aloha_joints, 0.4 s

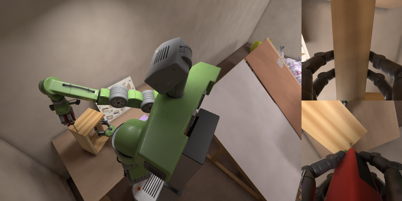R joints -39 65 32 18 61 -147 -44, 558 192 457, 2 5 -100, -80 60 1, 20, tips 20 -17 145, 18 19 146, -18 16 145, -18 -16 145. L joints -38 -8 20 57 -94 -57 44, 579 36 159, 99 13 0, -13 99 0, 48, tips 19 31 146, 18 -32 146, -18 -32 146, -18 31 146. Torso joints 843. Base. Camera -77 367 1158, 33 -59 -74, -85 -52 3
[-0.661, -0.145, 0.350, 0.990, -1.648, -0.999, 0.768, 0.38, 0.019, 0.031, 0.146, 0.018, -0.032, 0.146, -0.018, -0.032, 0.146, -0.018, 0.031, 0.146, -0.675, 1.127, 0.565, 0.310, 1.066, -2.570, -0.772, 0.16, 0.020, -0.017, 0.145, 0.018, 0.019, 0.146, -0.018, 0.016, 0.145, -0.018, -0.016, 0.145, 0.843, 0.000, 0.000, 0.000]

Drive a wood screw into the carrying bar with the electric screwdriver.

[-0.658, -0.145, 0.351, 0.991, -1.646, -0.999, 0.767, 0.26, 0.019, -0.007, 0.128, 0.018, 0.022, 0.115, -0.018, 0.022, 0.115, -0.018, -0.022, 0.115, -0.676, 1.121, 0.532, 0.320, 1.045, -2.550, -0.775, 0.04, 0.019, 0.018, 0.123, 0.028, -0.031, 0.109, -0.018, -0.031, 0.110, -0.018, 0.031, 0.110, 0.842, 0.000, 0.000, 0.000]
